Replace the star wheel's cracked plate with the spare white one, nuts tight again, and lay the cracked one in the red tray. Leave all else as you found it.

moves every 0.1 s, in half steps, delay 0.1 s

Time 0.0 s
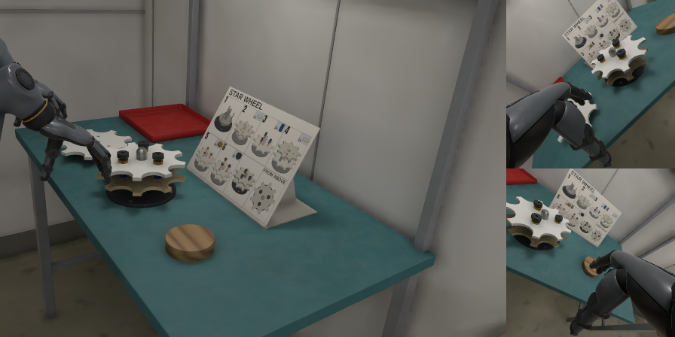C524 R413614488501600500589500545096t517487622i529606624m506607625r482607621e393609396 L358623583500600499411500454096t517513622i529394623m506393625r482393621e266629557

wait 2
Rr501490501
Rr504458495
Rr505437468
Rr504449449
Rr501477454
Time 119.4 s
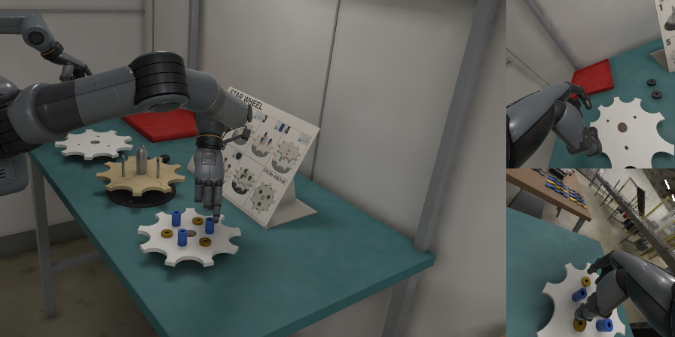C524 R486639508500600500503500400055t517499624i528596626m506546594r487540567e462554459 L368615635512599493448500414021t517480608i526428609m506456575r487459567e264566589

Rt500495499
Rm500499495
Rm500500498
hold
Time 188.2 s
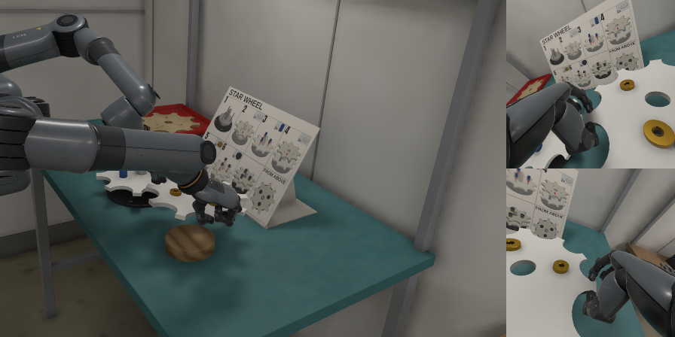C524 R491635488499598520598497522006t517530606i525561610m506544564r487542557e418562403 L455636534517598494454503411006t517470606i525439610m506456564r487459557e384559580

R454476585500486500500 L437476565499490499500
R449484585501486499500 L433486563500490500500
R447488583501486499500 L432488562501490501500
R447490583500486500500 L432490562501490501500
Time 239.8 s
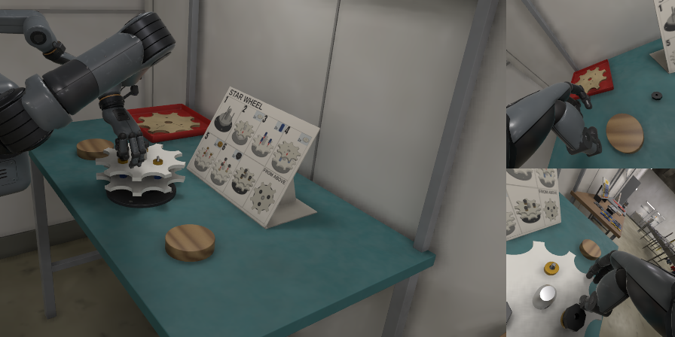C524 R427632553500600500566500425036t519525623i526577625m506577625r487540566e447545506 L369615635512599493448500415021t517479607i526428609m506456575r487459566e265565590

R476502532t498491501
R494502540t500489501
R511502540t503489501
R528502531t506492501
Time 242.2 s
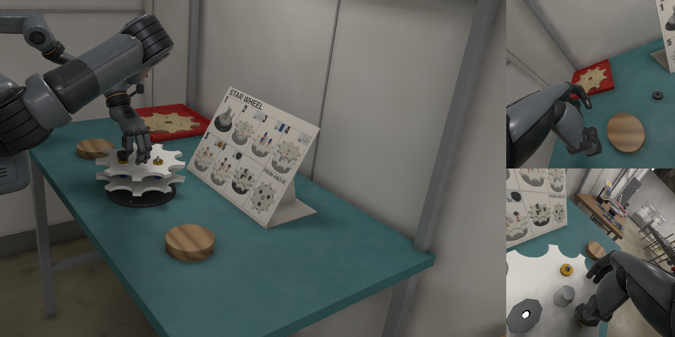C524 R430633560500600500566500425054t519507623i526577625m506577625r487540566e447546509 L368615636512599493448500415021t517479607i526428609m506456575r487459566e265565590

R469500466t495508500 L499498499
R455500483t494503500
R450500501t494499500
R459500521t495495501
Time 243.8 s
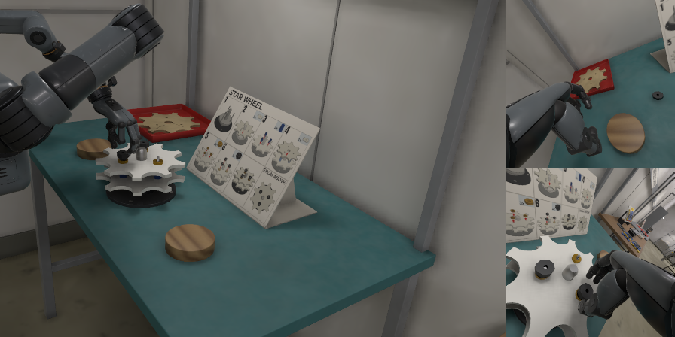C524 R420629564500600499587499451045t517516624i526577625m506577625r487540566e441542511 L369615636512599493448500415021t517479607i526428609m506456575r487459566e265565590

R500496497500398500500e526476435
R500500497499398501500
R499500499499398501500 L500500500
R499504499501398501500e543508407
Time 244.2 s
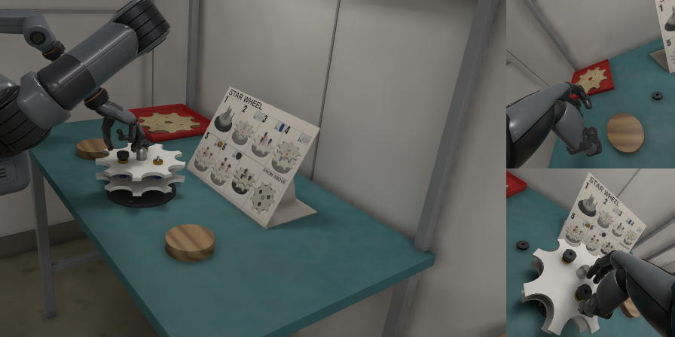C524 R420628564500600500597500525045t517516624i526577625m506577625r487540566e447538497 L369615636512599493448500415021t517479607i526428609m506456575r487459566e265565590

R500508497501402501500
R500510497499418501500
R501512499500438503500
R501510501500466503500
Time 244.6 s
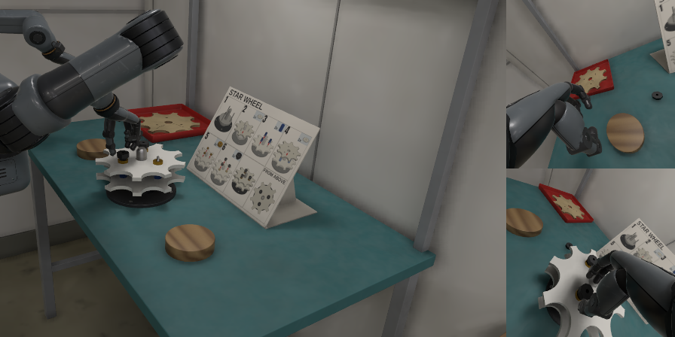C524 R419629563501600500554500584045t517516624i526577625m506577625r487540566e456541479 L369615635512599493448500415021t517479607i526428609m506456575r487459566e265565590

R501504501
R500500500
hold
Rt500503500i500497500m500497500
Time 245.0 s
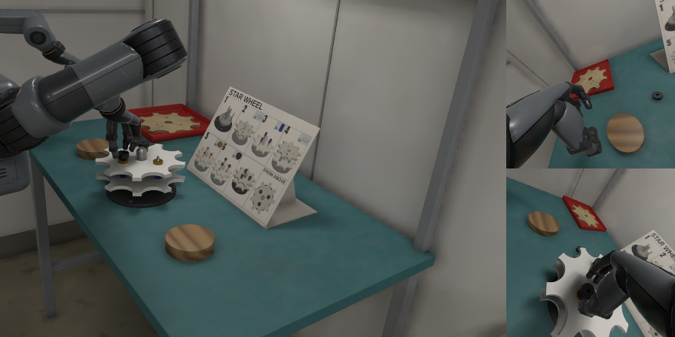C524 R419631563501600499535500594045t517516624i526577625m506577625r487540566e458543476 L369615636512599493448500415021t517479607i526428609m506456575r487459566e265565590

R503508500500504500500t500508500i499491500m500491500
R504514499500508500500t500512500i499488500m500488500
R501512499500508500500t500511500i499488500m500488500
R500508500500508500500t500509500i500497500m500494500
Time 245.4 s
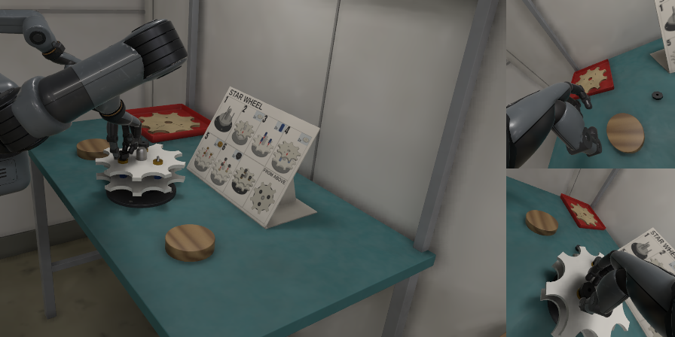C524 R420632563500600500538500593030t517523624i526569625m506569625r487540566e458544477 L369615636512599493448500415021t517479607i526428609m506456575r487459566e265565590

R500506497500508500500t501505499i500497499m500498499
R500506497500508500500t502515495i499493497m500494496r500500498
R501506499500508500500t503523492i499487496m500489495r500500497
R500506500500514500500t504525492i499486496m500488495
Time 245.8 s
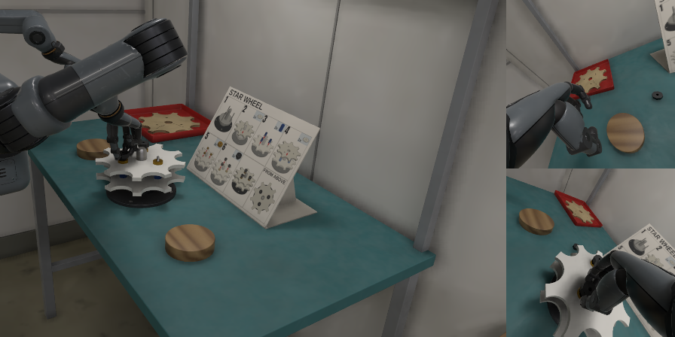C524 R420633563500600500543500590026t516525624i525568625m506567625r487540566e458543478 L369615636512599493448500415021t517479607i526428609m506456575r487459566e265565590

R500504500499540499500t504525492i499485496m500488496r500500497e484486544
R500504500499566499500r500500497
R500504500499574499500
R500504500500564500500r500500497
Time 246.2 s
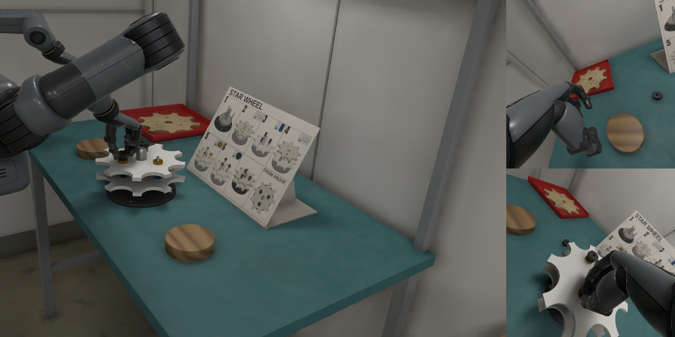C524 R420633563501600500566500575024t516526623i525567625m506566624r487541562e455541486 L369615635512599493448500415021t517479607i526428609m506456575r487459566e265565590

R500504500500538500500
R501504499500514500500
Rr500501498
hold
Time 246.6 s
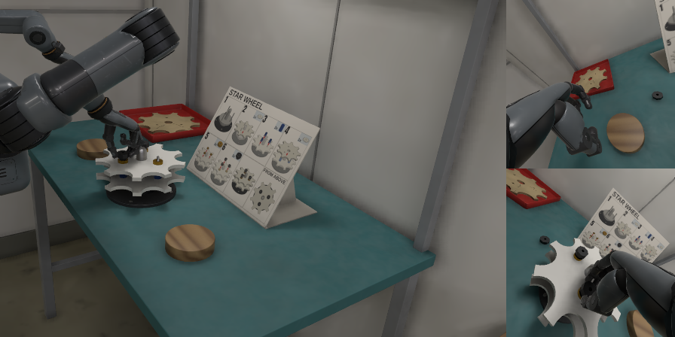C524 R420633564500600500586500551024t516526623i525567625m506566624r487541559e452541494 L369615636512599493448500415021t517479607i526428609m506456575r487459566e265565590

R500504500
Rt505525492r500501499
R500504500499504499500
R500504500499530499500e484496530
R500504500500560500500
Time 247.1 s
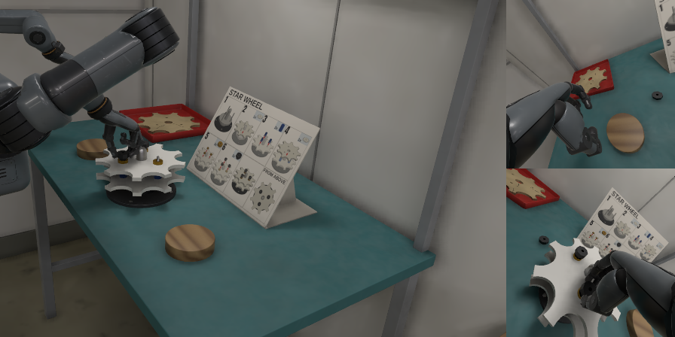C524 R420633563501600500586499550024t516526623i525567625m506566624r487542557e451541495 L369615635512599493448500415021t517479607i526428609m506456575r487459566e265565590

R500504500500584500500
R500504500500594500500
R500504500500582500500
R500504500499564499500e483516537
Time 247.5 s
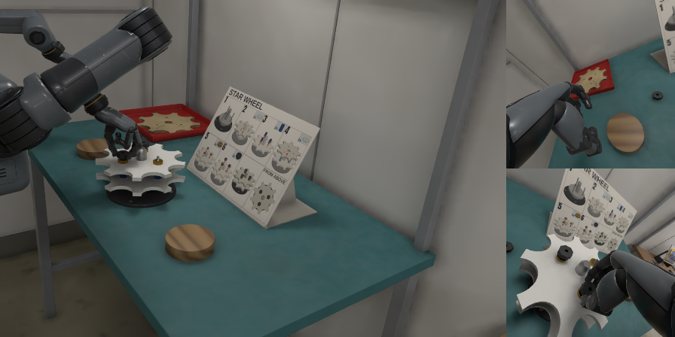C524 R420633563500600500600500497024t516526623i525567625m506566624r486542557e446543507 L369615636512599493448500415021t517479607i526428609m506456575r487459566e265565590

R500504500499536499500
hold
hold
R500504500500532503500
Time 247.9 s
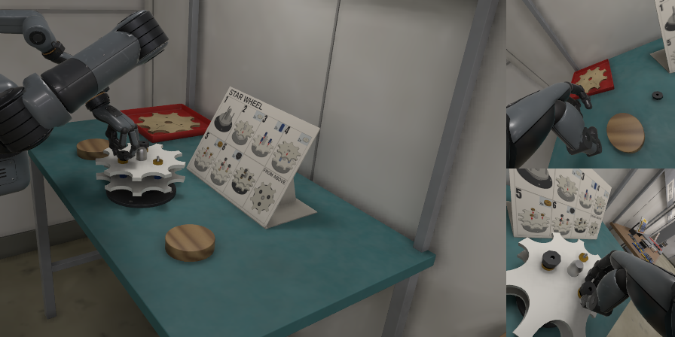C524 R420633563501600500595499467024t516526623i525567625m506566625r486542557e444545511 L369615636512599493448500415021t517479607i526428609m506456575r487459566e265565590

R500504500500564500500
R500504500500584500500
R501504499500594500500
R501502499500584500500e504526513
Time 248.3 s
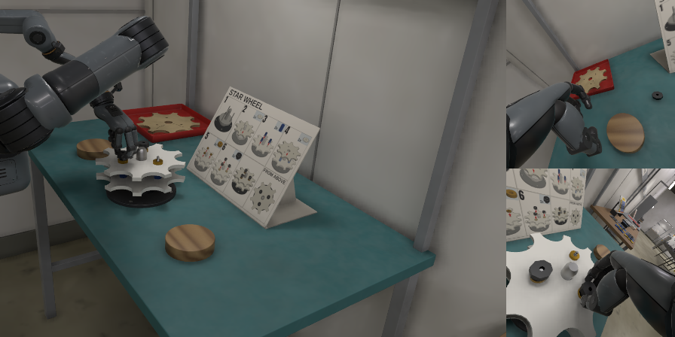C524 R420633563501600500575500434024t516526623i525567625m506566625r486542557e444550515 L369615636512599493448500415021t517479607i526428609m506456575r487459566e265565590

R500502500500562500500
R500504500500536500500
hold
Rt508525492m500488495
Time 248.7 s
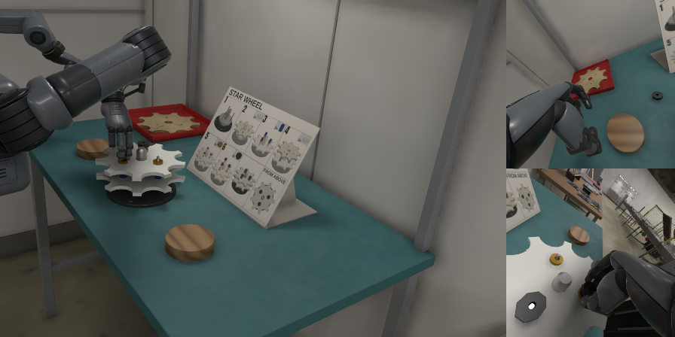C524 R421633563501600500537500407024t514526623i525566625m506566625r486542557e445554516 L369615636512599493448500415021t517479607i526428609m506456575r487459566e265565590

hold
hold
R500502500500528500500
R499502499500554500500
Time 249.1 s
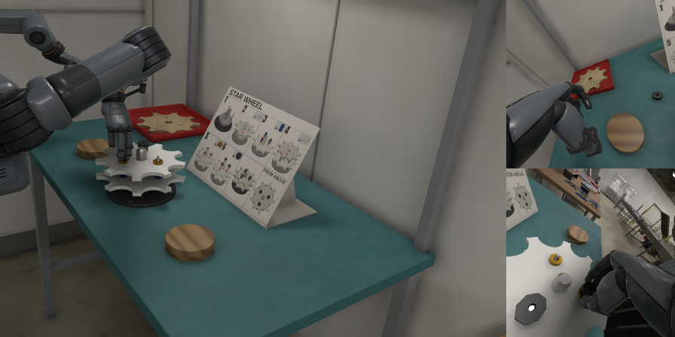C524 R421633563501600500536499407024t514526623i525566625m506566625r486542557e445554516 L369615636512599493448500415021t517479607i526428609m506456575r487459566e265565590

R501502499500560500500t509525492
R501502499500552500500
R499502499500532500500
hold
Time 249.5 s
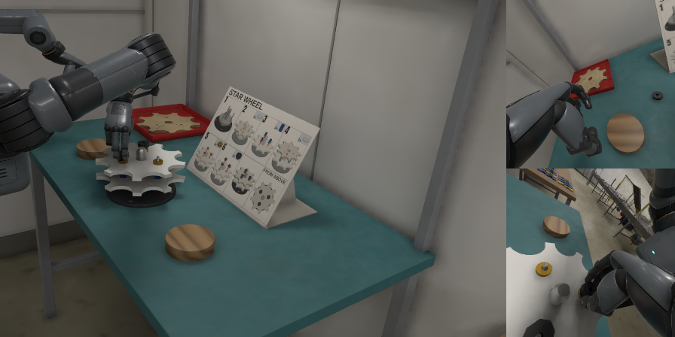C524 R421633563501600499498499400024t514526623i525566625m506566624r486542557e448557515 L369615636512599493448500415021t517479607i526428609m506456575r487459566e265565590

R500502500
hold
Rt511525492
hold
Rt509519495i499489497m500491497
Rt503507499i500496499m500497499
R500500500t500499500i500501500m500501500
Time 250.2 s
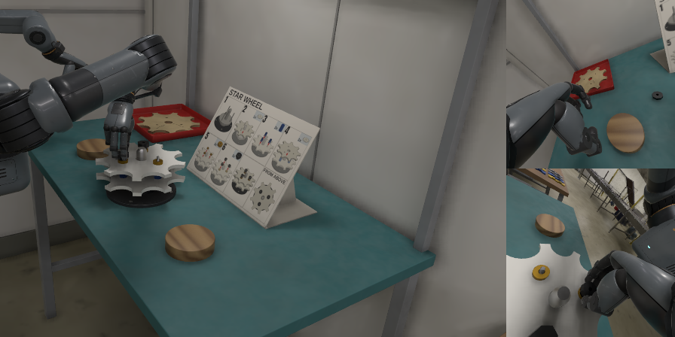C524 R421633563501600499494499400024t514526623i525566625m506566624r486542557e448558515 L369615636512599493448500415021t517479607i526428609m506456575r487459566e265565590

R500496500t500499500i500501500m500501500
R500488500t501499500i500502500m500502500
R501470501t501498500i500502500m500502500
R501452510501490501500t501495500i501506500m500506500r500499501
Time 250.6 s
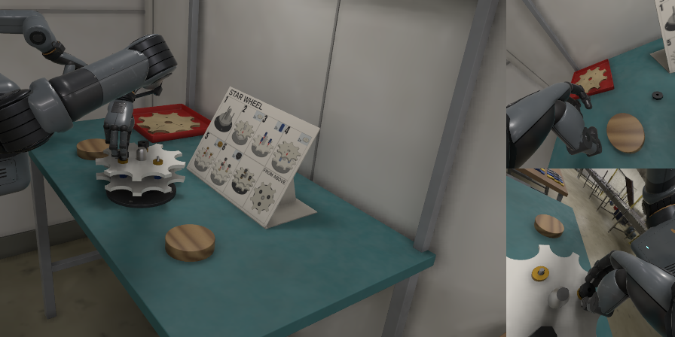C524 R421631563501600499493499400029t514523623i525568625m506568625r486542557e448557514 L369615636512599493448500415021t517479607i526428609m506456575r487459566e265565590

R503450542501456501500t502495500i501507500m500506500r500499505e456462527
R504460575500420500500r500498506e413446552
R504480595499398499500t502499500i500502500r500498506e406460556
R505500602500390500500r500499505e428488546
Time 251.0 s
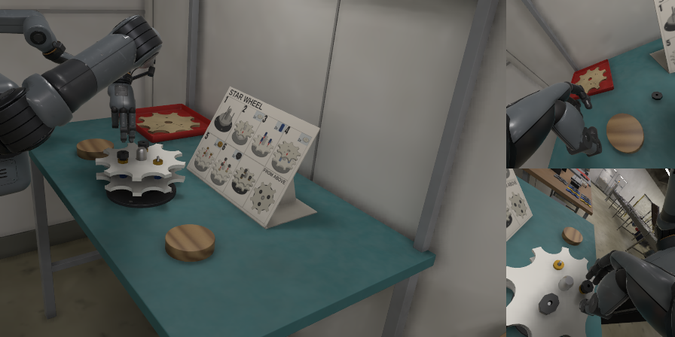C524 R422622572500600500525500403040t515519623i526575625m506574625r487541561e439549519 L369615635512599493448500415021t517479607i526428609m506456575r487459566e265565590

R509510603500388500500e447498532
R512512600501388499500
R509510600503388500500
R506516600501388501500r500500501
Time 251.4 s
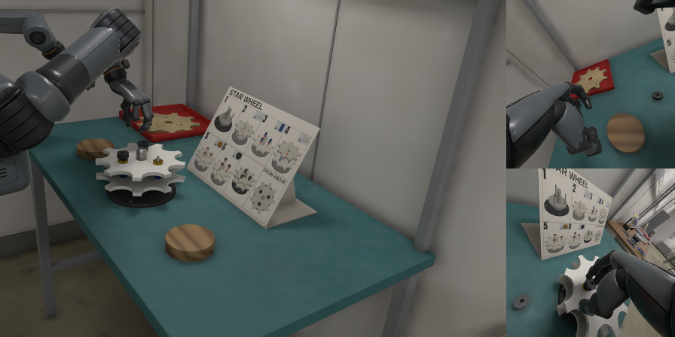C524 R423624597500600499593500462040t517518623i526575625m506575625r487540566e426548527 L369615636512599493448500415021t517479607i526428609m506456575r487459566e265565590

R506536600501390501500
R508562593503398500500
R507592567503426500500
R504608535503458500500
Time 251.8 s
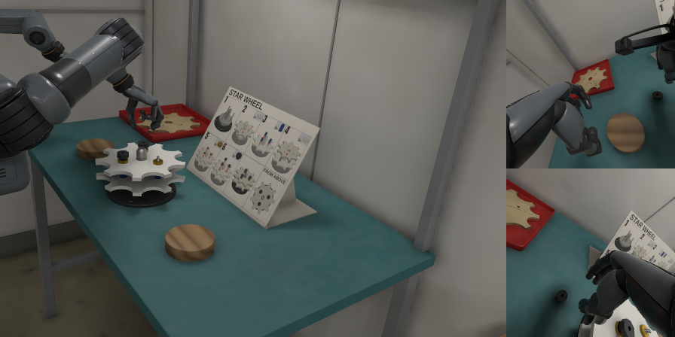C524 R425633617500600498593500537040t517518623i526575625m506575625r487540567e428553529 L369615636512599493448500415021t517479607i526428609m506456575r487459566e265565590

R500594514503482500500
R499564504
R499532499
hold
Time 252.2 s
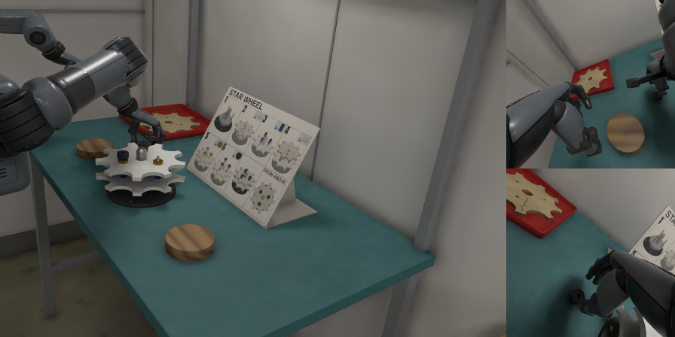C524 R425650620501600499588500548040t517519623i526575625m506575625r487540567e429563532 L369615636512599493448500415021t517479607i526428609m506456575r487459566e265565590

hold
hold
hold
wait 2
R499514499500502500500
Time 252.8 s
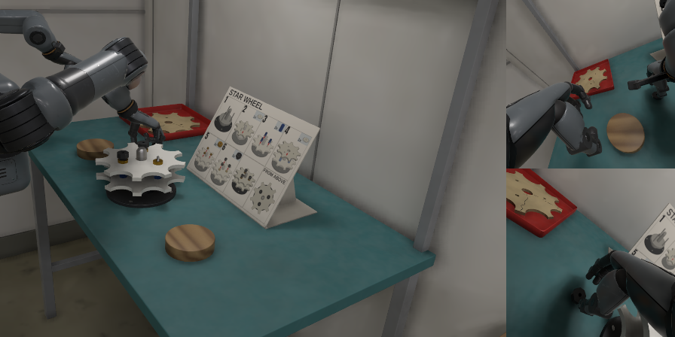C524 R425651620501600499588500548040t517519623i526575625m506575625r487540567e429564532 L369615636512599493448500415021t517479607i526428609m506456575r487459566e265565590

R496530499500504500500
R496536499500506500500
R497534500
R500530500
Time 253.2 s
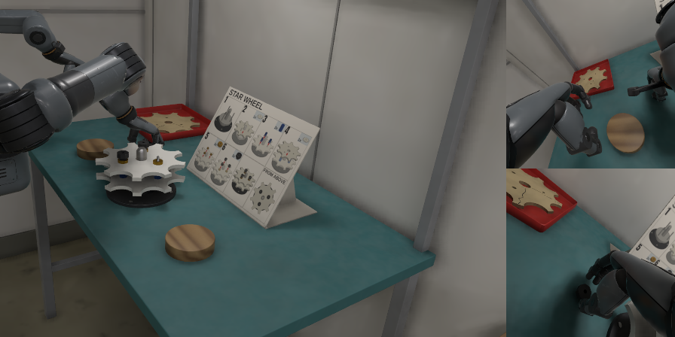C524 R424657620500600499589500545040t517519623i526575625m506575625r487540567e427567534 L369615636512599493448500415021t517479607i526428609m506456575r487459566e265565590

R501524499
R501514499
hold
hold
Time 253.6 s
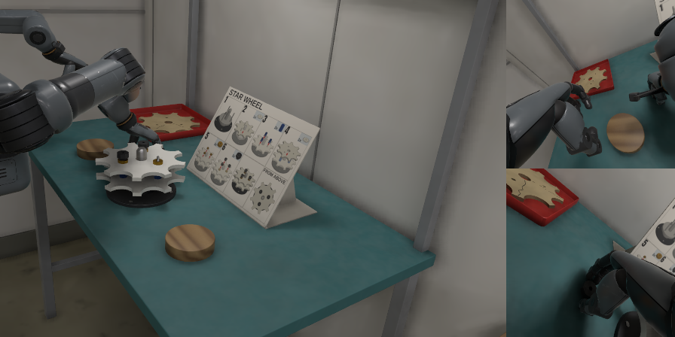C524 R424661620501600499589500545040t517519623i526575625m506575625r487540567e427570535 L369615636512599493448500415021t517479607i526428609m506456575r487459566e265565590

R497500500
hold
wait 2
Rt500505501i499493500m500494500
R501500499t500511501i499488500m500488500
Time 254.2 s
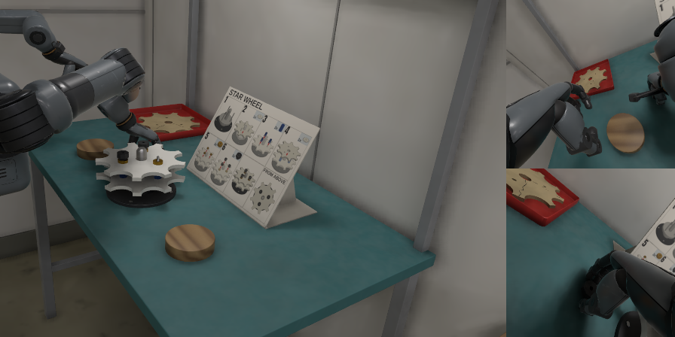C524 R424661620501600499589500545040t517519623i526575625m506575625r487540567e427571535 L369615636512599493448500415021t517479607i526428609m506456575r487459566e265565590

Rt500512500i499488500m500488500
Rt500502500m500494500
Rt501507498i500496499m500497498
Rt502518495i499493497m500494496r500500498
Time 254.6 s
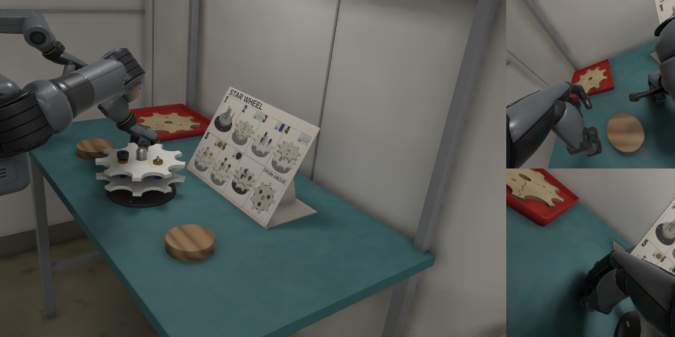C524 R424661620501600499589500545027t516522625i525565626m506566626r487540567e427570535 L369615636512599493448500415021t517479607i526428609m506456575r487459566e265565590

Rt503529491i499489496m500490495r500500497
Rt503528491i499487496m500488495
Rt503528491i499486496m500486495r500500497
Rt503527491r500500497
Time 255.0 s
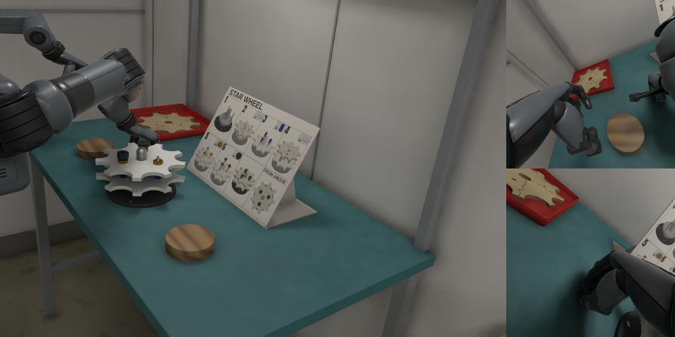C524 R424661620501600499589500545024t517526624i525566625m506567625r487540564e427571535 L369615636512599493448500415021t517479607i526428609m506456575r487459566e265565590

Rr500500497
Rr500500497
hold
Rr500501497
R500498500
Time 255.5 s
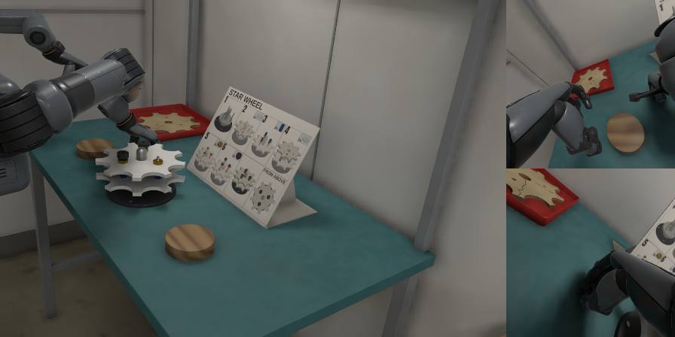C524 R424661620501600499589500545024t517526624i525566625m506567625r487540560e427571535 L369615636512599493448500415021t517479607i526428609m506456575r487459566e265565590

R500496500
R500486500t502527491r500501499
R499470499
R500446500
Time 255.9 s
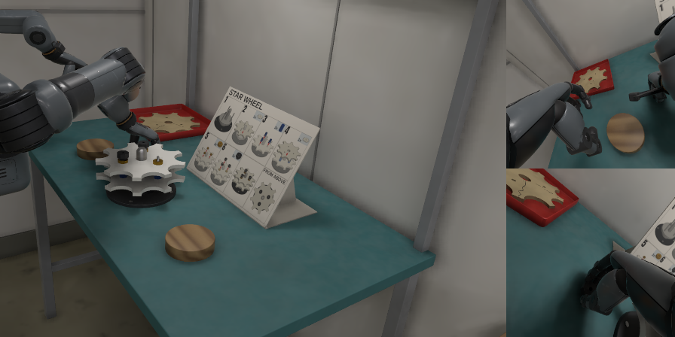C524 R424661620501600499589500545024t517526624i525566625m506567625r487541558e427570534 L369615636512599493448500415021t517479607i526428609m506456575r487459566e265565590

R501420499t503527491r500501499
R504396490500496500500
R510386473500488500500
R522394445499474501500
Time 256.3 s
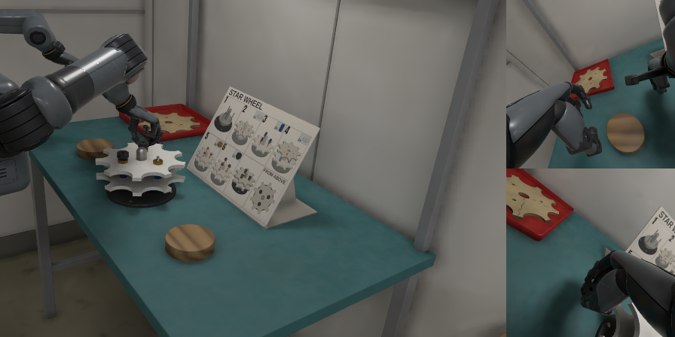C524 R424644619501600500589500546024t516526624i525566625m506567625r486542556e429560531 L369615636512599493448500415021t517479607i526428609m506456575r487459566e265565590

R532418413499458501500
R540446390499448501500
R543464379499442501500
R543476376499440501500
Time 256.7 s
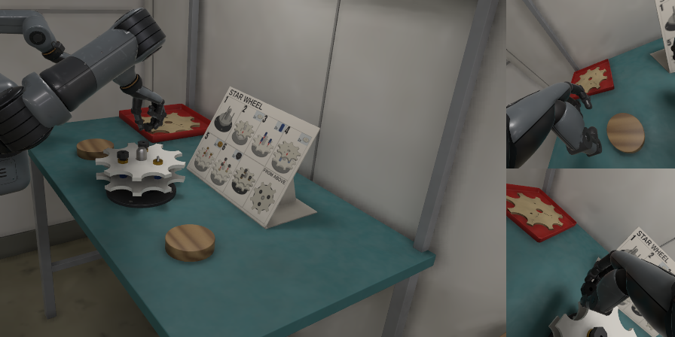C524 R430625602501600500572499569024t516526624i525566625m506567625r486543556e445544509 L369615636512599493448500415021t517479607i526428609m506456575r487459566e265565590

R543480373497438503500
R539492383497442503500e546526339
R535508396499450501500
R526522424499464501500
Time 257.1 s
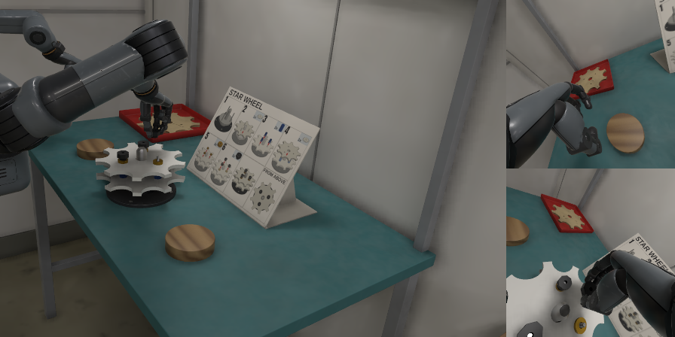C524 R440621576501600500535499594024t516526624i525566625m506567625r486543556e459544473 L369615636512599493448500415021t517479607i526428609m506456575r487459566e265565590

R513532462497482503500
R506530489496492501500
R501518499497498500500
hold
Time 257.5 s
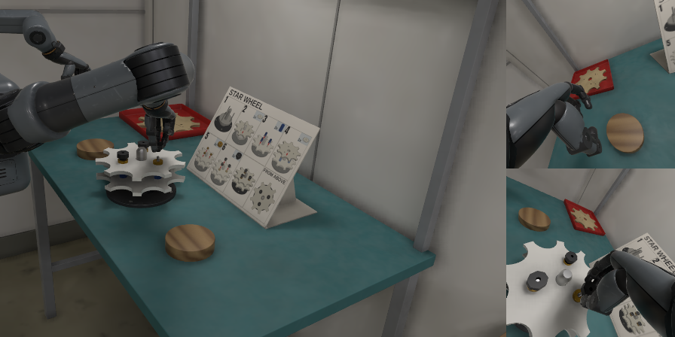C524 R443626565500600500518500598024t516526624i525566625m506567625r486543556e461550461 L369615635512599493448500415021t517479607i526428609m506456575r487459566e265565590

hold
hold
hold
hold
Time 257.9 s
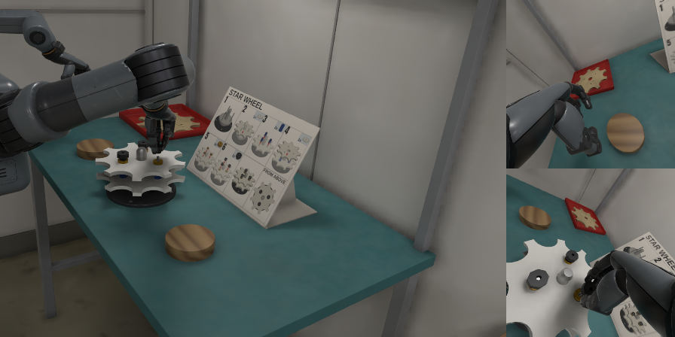C524 R443627565500600499519501598024t516526624i525566625m506567625r486543556e461551461 L369615635512599493448500415021t517479607i526428609m506456575r487459566e265565590

hold
hold
hold
R501504501
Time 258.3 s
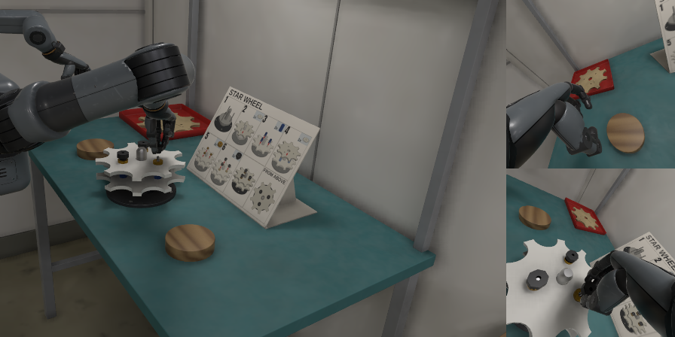C524 R443627565500600499519501598024t516526624i525566625m506567625r486543556e461551461 L369615636512599493448500415021t517479607i526428609m506456575r487459566e265565590

R501510504
R501514504
R501514501
R500512500t504527491i499486495m500486494
